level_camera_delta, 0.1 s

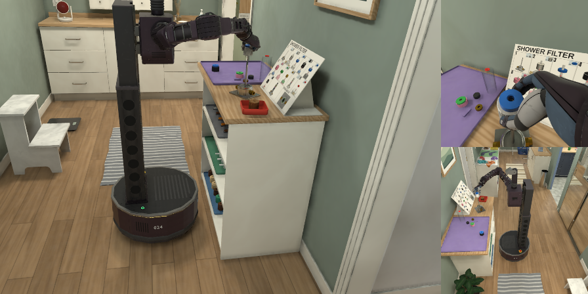R 157 362 1759, -18 76 62, 96 -1 28, 41, tips 13 12 104, 20 66 105, 5 66 105, -9 36 47, -18 35 42. Base. Camera 1463, 2 46 89, 100 -5 0

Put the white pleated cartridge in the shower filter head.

R499510500500500499485t501522495i499488498m500488497r500500500l500500500 B500500500
